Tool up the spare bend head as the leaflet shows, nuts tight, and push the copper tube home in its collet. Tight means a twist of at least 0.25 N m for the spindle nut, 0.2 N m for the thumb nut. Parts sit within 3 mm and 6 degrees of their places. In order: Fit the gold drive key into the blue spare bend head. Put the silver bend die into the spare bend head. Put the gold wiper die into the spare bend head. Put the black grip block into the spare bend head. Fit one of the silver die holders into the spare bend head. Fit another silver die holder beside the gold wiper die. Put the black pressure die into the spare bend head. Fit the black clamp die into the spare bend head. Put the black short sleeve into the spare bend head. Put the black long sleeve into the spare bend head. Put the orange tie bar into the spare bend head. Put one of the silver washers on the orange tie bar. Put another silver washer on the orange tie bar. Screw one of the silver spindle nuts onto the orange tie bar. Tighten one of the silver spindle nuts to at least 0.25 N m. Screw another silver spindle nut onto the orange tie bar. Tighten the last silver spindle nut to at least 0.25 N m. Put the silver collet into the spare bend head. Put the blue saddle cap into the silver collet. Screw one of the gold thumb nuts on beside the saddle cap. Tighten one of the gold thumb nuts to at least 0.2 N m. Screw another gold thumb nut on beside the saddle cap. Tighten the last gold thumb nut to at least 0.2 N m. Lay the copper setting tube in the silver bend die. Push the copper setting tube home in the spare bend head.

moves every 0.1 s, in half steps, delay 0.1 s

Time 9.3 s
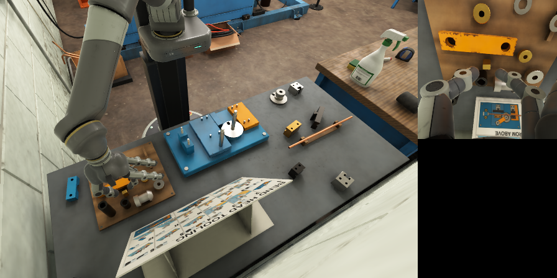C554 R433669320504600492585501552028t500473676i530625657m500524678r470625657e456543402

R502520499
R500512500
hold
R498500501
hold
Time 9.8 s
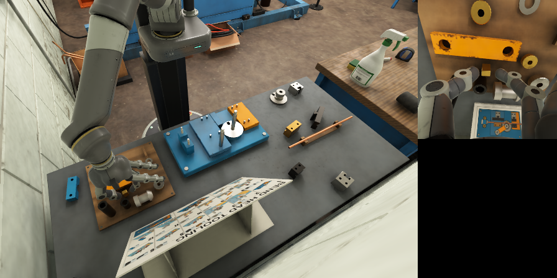C554 R433673320504600492586501552028t500473676i530625657m500524678r470625657e456544401

R500500500
Rt500505500m500495500
hold
R500500500m500495500
Rt500505500m500495500
Rm500495500
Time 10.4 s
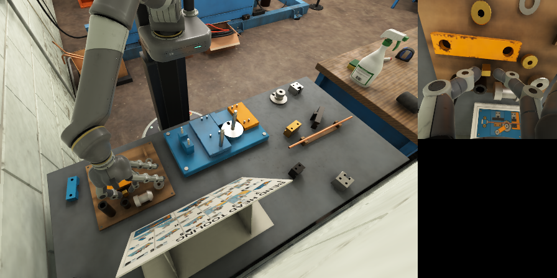C554 R433673320504600492586501552018t500478676i530625657m500519678r470625657e456545401

Rt500504500m500495500
R500490500t500500501m500499500
R500474500t500506498i500498501m500490496r500498501
R509456504t500512495i500495505m500481491r500495505
R525442509t500517492i500491507m500475487r500492507
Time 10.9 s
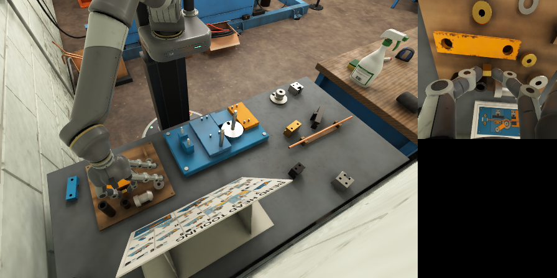C554 R434668321504600492586501552011t500481676i530621660m500515678r470621661e457541403

R553448515502502499500i500492507r500492507
R585470523t500516493i500492506m500475489r500491506
R603490527500502500500i500492505r500493505e560474525
R608498529500502500500i500492505r500492505
R606500530503502501500i500492505r500492505
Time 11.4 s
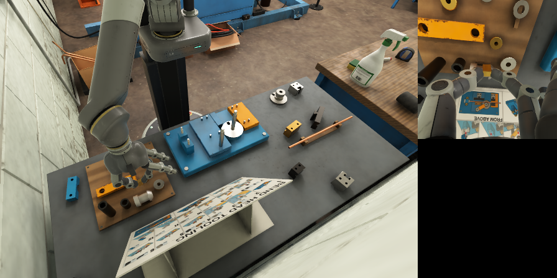C554 R454660326504600491586501550010t500482675i530609669m500515678r470610668e469532410

R604498529503504501500i500492505m500475488
R605500528i500493504r500494503
R608500529500502500500
R608500529500504500500r500496502e559492526
R606500530i500498501r500496502e559496526
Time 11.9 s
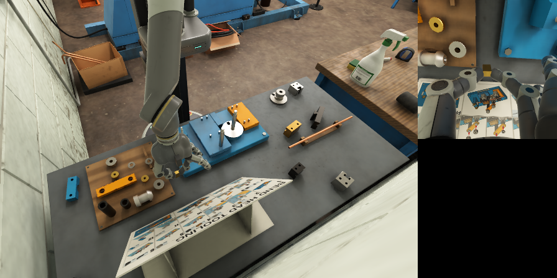C554 R487660335503600492588501547010t500482675i530599675m500515678r470600674e485529417

R607502532500502500500e554498526
R605502533500504500500e552500527
R606498530i500499500r500497501e552502527
R608498529501502497500e552506527
R611498530499504498500e552510527
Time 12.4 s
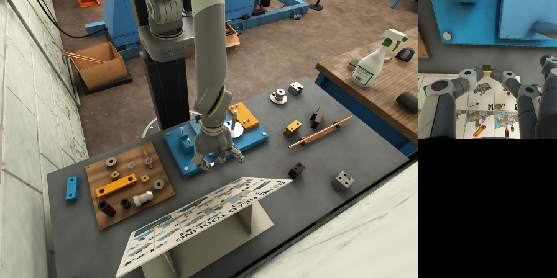C554 R517660343504600492590500544010t500482675i530597675m500515678r470595676e500529424

R609498531500504500500i500497501
R609498531
R608500529500502500500
R604504529
R598508527499502498500
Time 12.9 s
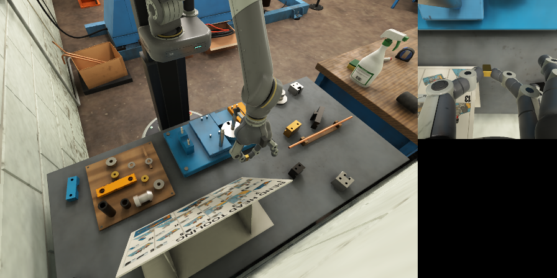C554 R544660351503600492591501542010t500482675i530595676m500515678r470595676e514534431

R577522521e543530513
R545542512e535534502
R522550507500500500500e522532491
R507540501
R502524499
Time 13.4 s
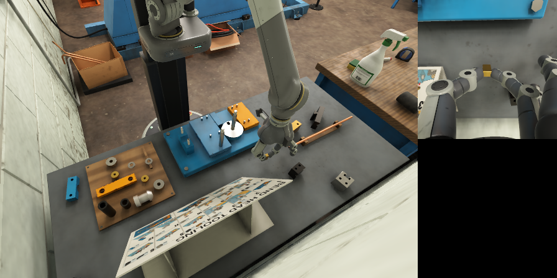C554 R559670355503600492591501541010t500482675i530595676m500515678r470595676e522543431

hold
hold
hold
R497502499
R497506499499500498500
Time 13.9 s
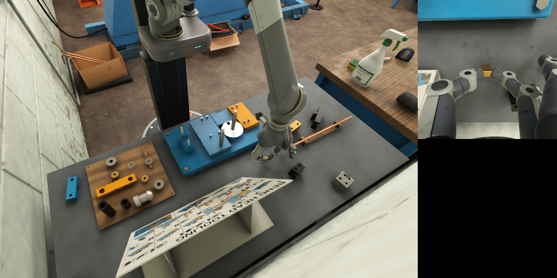C554 R559672355503600492591501541010t500482675i530595676m500515678r470595676e522543430

R498508501
R498506501499500498500
R498506501
R497506499499500498500
R498508501
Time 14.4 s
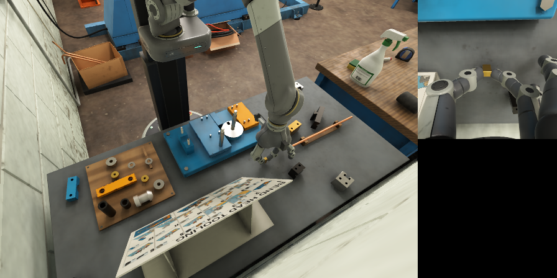C554 R559674354504599491591500541010t500482675i530595676m500515678r470595676e522543430

R501508502
R501508502
R500508500
R500506500
R500506500
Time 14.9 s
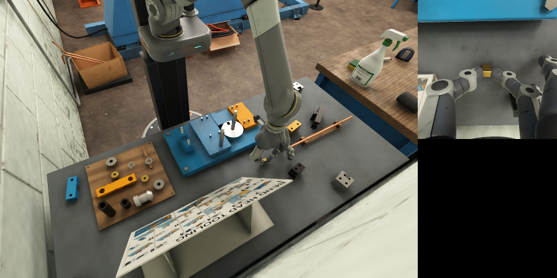C554 R559675354505599491591499541009t500482675i530595676m500515677r470595676e522544429

hold
R500500500
hold
hold
hold
